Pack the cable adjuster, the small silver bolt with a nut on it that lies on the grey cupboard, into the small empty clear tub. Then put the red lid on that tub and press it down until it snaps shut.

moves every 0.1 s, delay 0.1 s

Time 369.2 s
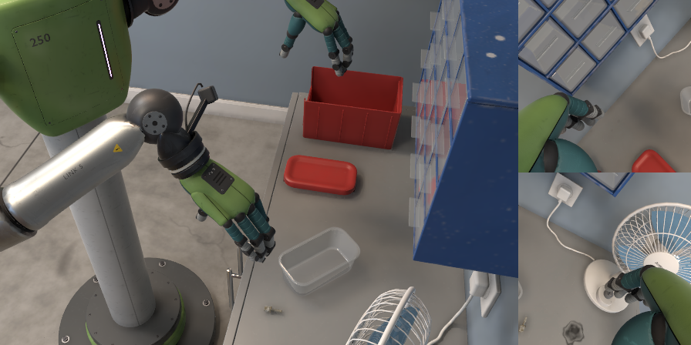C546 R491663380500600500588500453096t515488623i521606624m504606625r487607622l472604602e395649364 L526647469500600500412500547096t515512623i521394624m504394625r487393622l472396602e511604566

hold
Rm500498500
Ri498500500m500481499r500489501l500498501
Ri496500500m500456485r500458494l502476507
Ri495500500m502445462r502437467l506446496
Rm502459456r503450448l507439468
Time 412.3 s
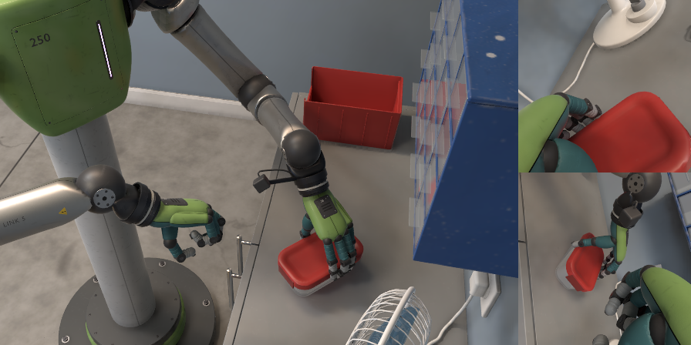C546 R476690389530590470584490554012t517528607i518566608m506544574r490540566l479539559e365647356 L531722410500600493448506585094t515508624i521398625m504399625r487399622l472404607e499701513

L500497499
L500495500
L500495500t500469503i499519503m500510500r500504501
hold
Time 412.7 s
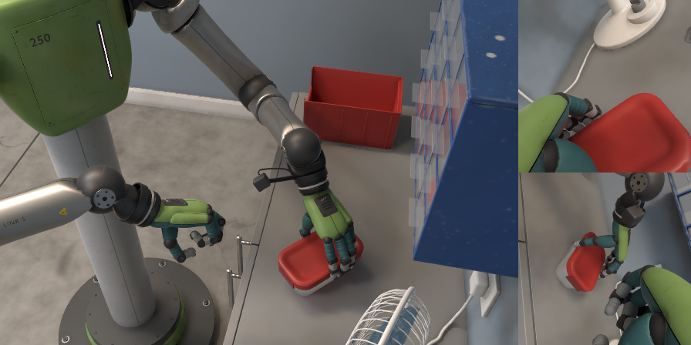C546 R476690389530590470584490554012t517528607i518566608m506544574r490540566l479539559e365647356 L531721410500600494448505585094t516507624i521398625m504399625r487399622l472404607e500700513

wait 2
L500500500
L500502500
L500503500
L500503500
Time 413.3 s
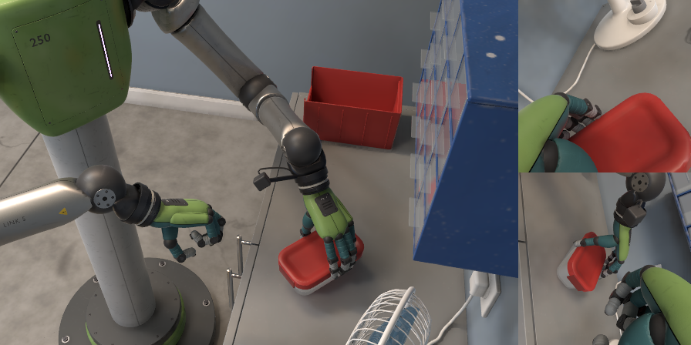C546 R476690389530590470584490554012t517528607i518566608m506544574r490540566l479539559e365647356 L531721410500600494448505585094t516508624i521398625m503399625r487399622l472404607e500700513

L500503500
L499503500
Lt499469503i500519503r501504500
hold
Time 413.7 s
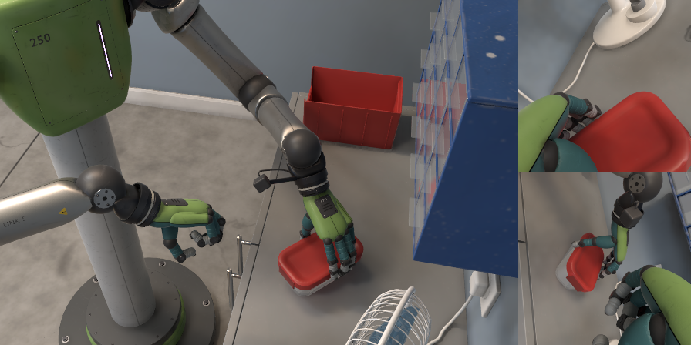C546 R476690389530590470584490554012t517528607i518566608m506544574r490540566l479539559e365647356 L531722410500600494448505585094t516508624i520398625m503399625r487399622l472404607e499701513

hold
Lt499485503i500510502m500505500r500502501
Lt501500500i499500500m500501500r500500501
Lt500501500i500499500m500499500r500499500l500499500
Li500499500m500498500r500498500l500498499
Lt500501500i500499500m500498500r500498500l500497499
Li500499500m500497500r500497500l500496498
Lt500506497i500494497m500492498r500492497l499490495
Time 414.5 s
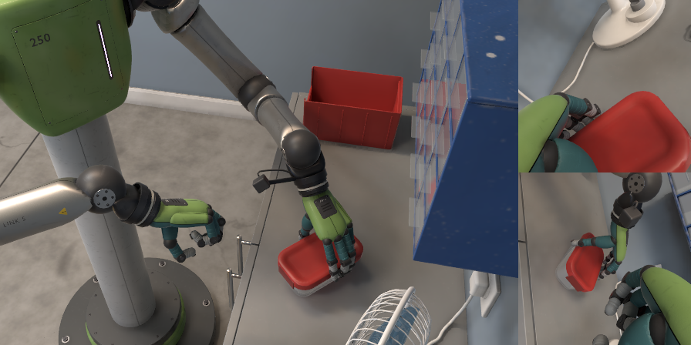C546 R476690389530590470584490554012t517528607i518566608m506544574r490540566l479539559e365647356 L530722410500600494448505585096t516512623i521394624m503397625r487397622l473404606e499701513

Lt500513493i501488493m501489495r500489495l500487492
Lt499511493i501487491l500489493
Lt500505497i501489493r500495497l500493495
Lt500499500i500499498
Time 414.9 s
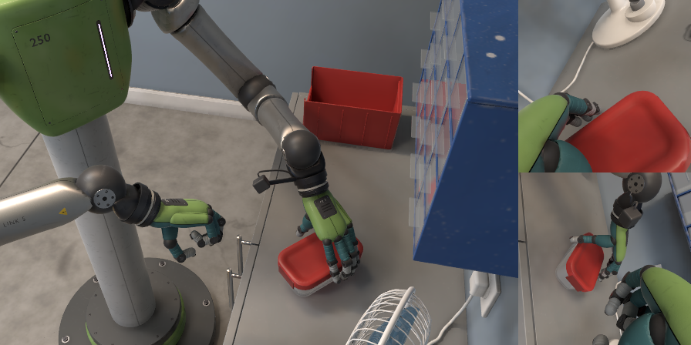C546 R476690389530590470584490554012t517528607i518566608m506544574r490540566l479539559e365647356 L530722410499600494448505585096t516523618i521384620m504386621r487386618l472391599e499701513

Lt498498501i500504502
Lt499499500l500499499
Lt501500500
Lt501500500
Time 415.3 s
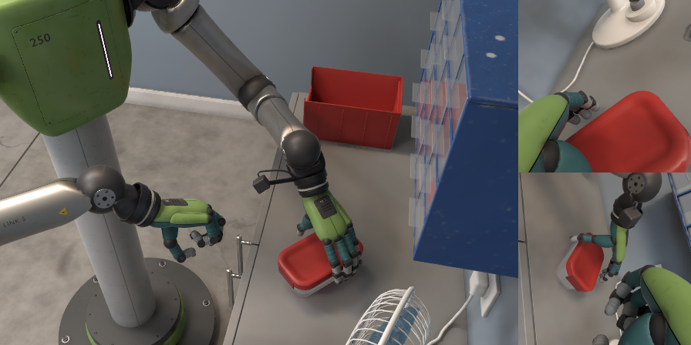C546 R476690389530590470584490554012t517528607i518566608m506544574r490540566l479539559e365647356 L530722410500600494448505585096t514521618i521384618m504385620r487384616l472388597e499701513

hold
hold
L501496500
L501491500
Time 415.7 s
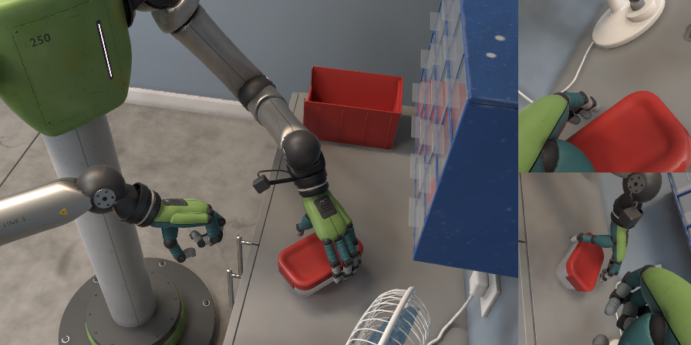C546 R476690389530590470584490554012t517528607i518566608m506544574r490540566l479539559e365647356 L530722410499600494448505585096t515521618i521385619m504385620r487384616l472389598e499701513

L500487501
L500486502
L500483502
L501480503
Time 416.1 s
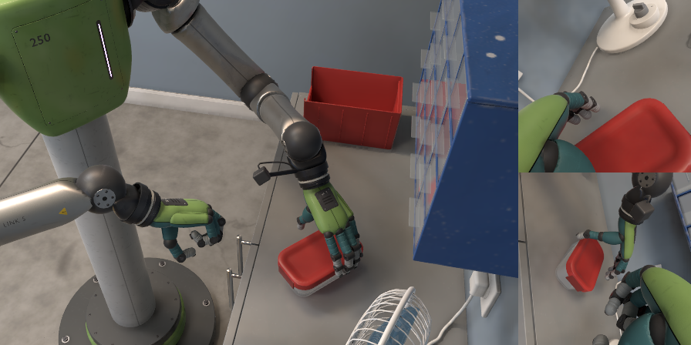C546 R476690389530590470584490554012t517528607i518566608m506544574r490540566l479539559e365647356 L531717410500600494448505585096t515521618i521385619m504385620r487384616l472389598e501699512

L501477505
L500477508
L499477510
L500477513
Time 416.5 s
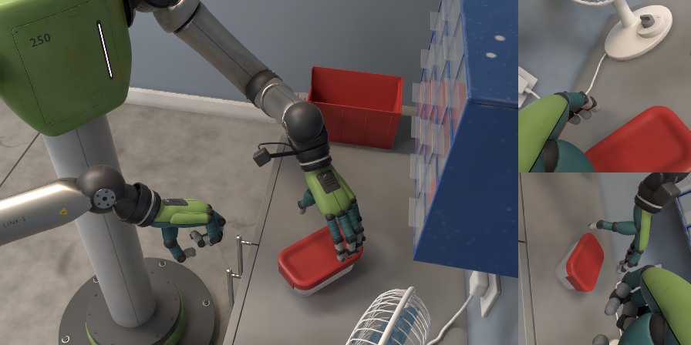C546 R476690389530590470584490554012t517528607i518566608m506544574r490540566l479539559e365647356 L531707413500600494448505585096t515521618i521385619m504385620r487384616l472389598e504697512

L501479516
L501481517
L500484518
L499487518
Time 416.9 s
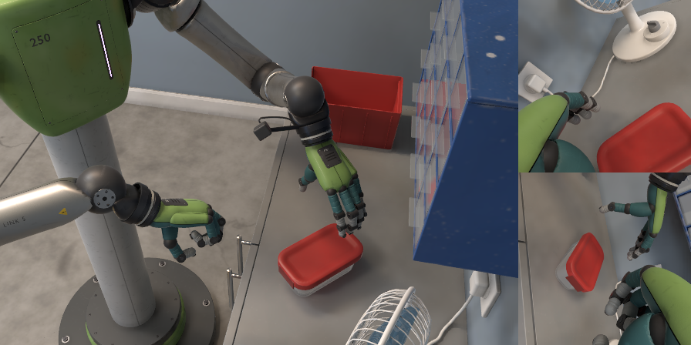C546 R476690389530590470584490554012t517528607i518566608m506544574r490540566l479539559e365647356 L531697420500600494448505585096t515521618i521385619m504385620r487384616l472389598e507694516

L500488518
L500490517
L500491516
L500493515
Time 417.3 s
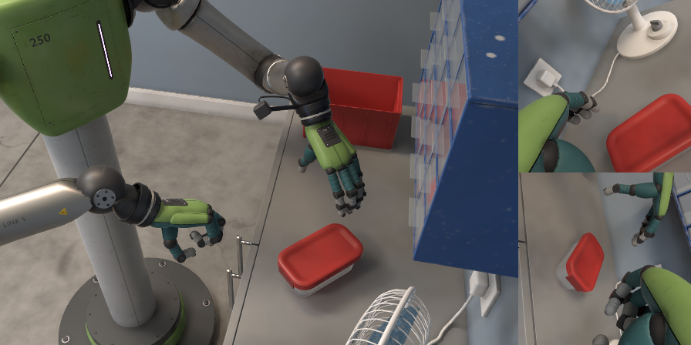C546 R476690389530590470584490554012t517528607i518566608m506544574r490540566l479539559e365647356 L531692428500600494448505585096t515521618i521385619m504385620r487384616l472389598e508692521

L500494512
L499495509
hold
hold
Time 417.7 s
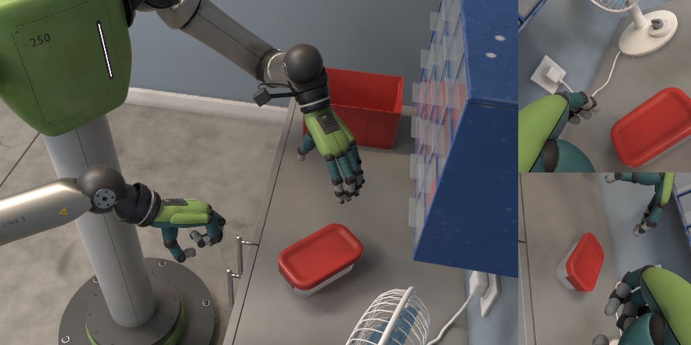C546 R476690389530590470584490554012t517528607i518566608m506544574r490540566l479539559e365647356 L531690433500600494448505585096t515521618i521385619m504385620r487384616l472389598e509691526

L501500500
hold
hold
hold
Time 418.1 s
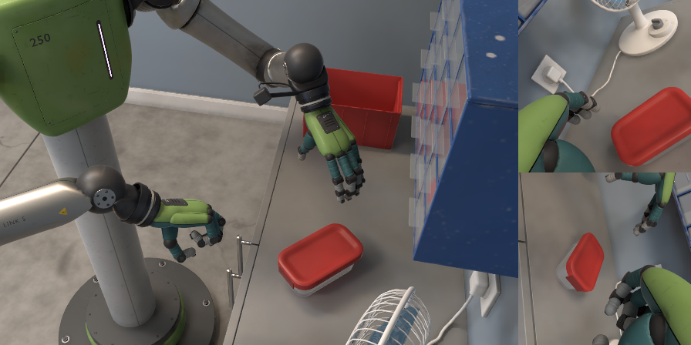C546 R476690389530590470584490554012t517528607i518566608m506544574r490540566l479539559e365647356 L531690433500600494448505585096t515521618i521385619m504385620r487384616l472389598e509691526

hold
hold
hold
hold
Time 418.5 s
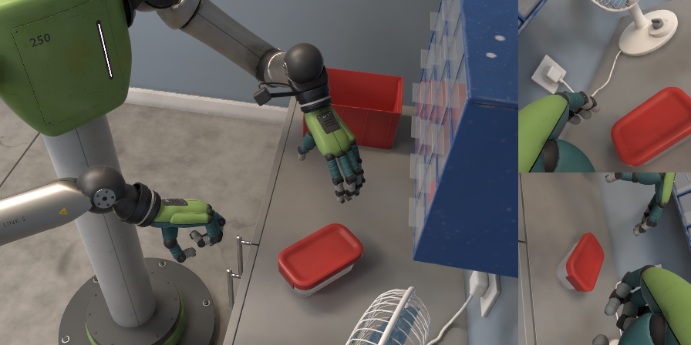C546 R476690389530590470584490554012t517528607i518566608m506544574r490540566l479539559e365647356 L531690433500600494448505585096t515521618i521385619m504385620r487384616l472389598e509691526

hold
hold
hold
hold
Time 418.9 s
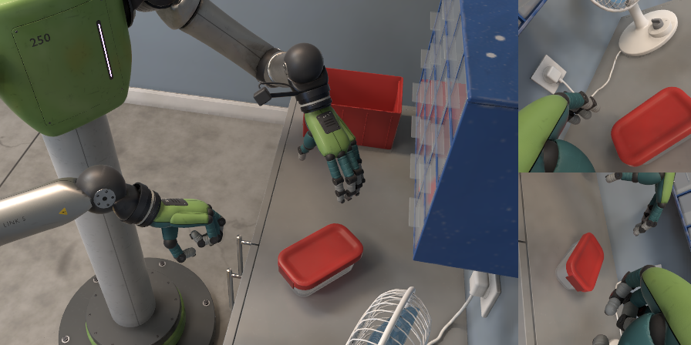C546 R476690389530590470584490554012t517528607i518566608m506544574r490540566l479539559e365647356 L531690433500600494448505585096t515521618i521385619m504385620r487384616l472389598e509691526

done
